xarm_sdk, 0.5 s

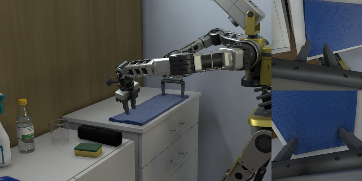R 514 -207 869, 0 0 -100, 100 0 0, 110. L 491 338 919, 10 -39 -91, -23 -90 36, 35. Camera -260 1643 1331, 47 -86 -21, -88 -48 -2
right.set_servo_cartesian([514.3, -206.9, 868.9, 179.9, -0.1, 89.8])
right.set_gripper_position(850)
left.set_servo_cartesian([491.5, 337.6, 918.6, 158.3, -10.7, -10.3])
left.set_gripper_position(269)

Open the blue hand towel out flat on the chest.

right.set_servo_cartesian([513.7, -207.6, 867.6, 180.0, -0.1, 89.9])
left.set_servo_cartesian([476.4, 330.9, 927.5, 167.8, -12.8, -30.9])
left.set_gripper_position(292)
